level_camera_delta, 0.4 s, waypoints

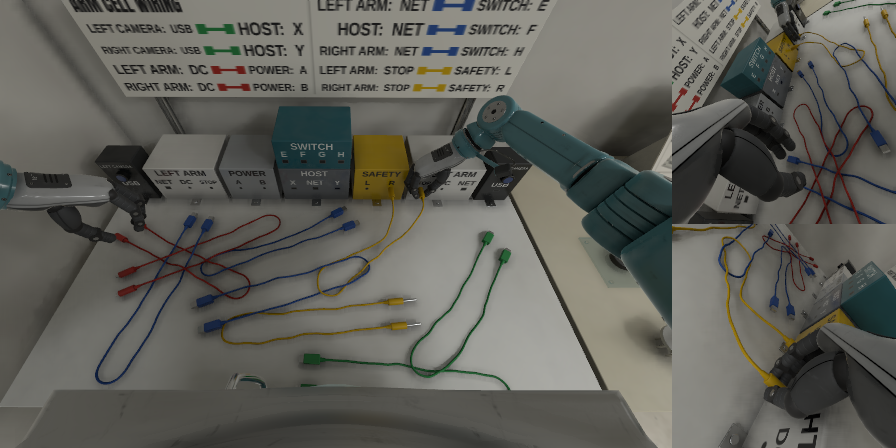R 213 496 443, 0 100 5, -100 0 -2, 7, tips 18 35 123, 24 58 125, 10 57 125. L -361 372 248, 0 100 0, -77 0 -64, 27, tips 15 -26 124, 24 -68 125, 6 -68 125. Base. Head 0 55. Camera 545, 0 82 57, 100 0 0

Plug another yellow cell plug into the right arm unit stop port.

R500499497501501500493t499515494i498492497m496491496 L500500501500500500501t500501500i500499500m500500500 B500500500
